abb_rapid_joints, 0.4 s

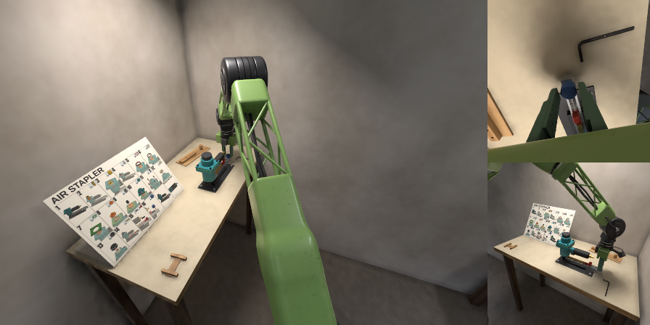R joints 9 51 80 0 49 -146, 989 -154 43, 0 0 -100, -69 -72 0, 33. Torso joints 588. Base. Head -23 35. Camera 21 160 707, 75 -32 -57, -39 -92 0
MoveAbsJ [9.3,50.7,80.1,-0.4,49.2,-145.5], vmax, fine, tool0;
g_MoveTo 32.7;
Set_torso [588.5];
Set_base [0.0,0.0,0.0];
Set_head [-23.1,35.0];

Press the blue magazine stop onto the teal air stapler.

MoveAbsJ [9.6,48.6,76.9,-0.3,54.5,-145.8], vmax, fine, tool0;
g_MoveTo 59.7;
